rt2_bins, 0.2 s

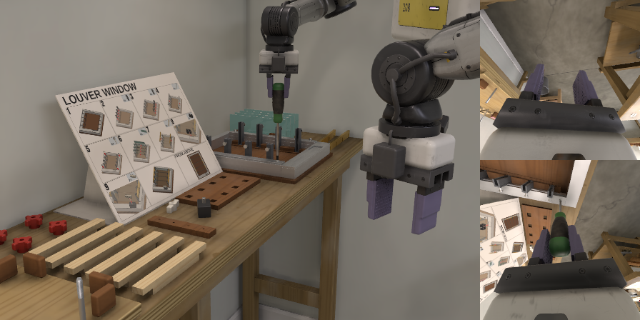R 290 -353 229, 1 -1 -100, -98 22 -1, 29. L 266 400 200, 0 1 -100, -58 82 0, 52. Base. Camera 527 1003 453, -10 -95 -28, -99 10 0

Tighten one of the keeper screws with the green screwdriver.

0 128 128 128 128 129 84 254 128 128 128 128 128 128 115 128 128 128
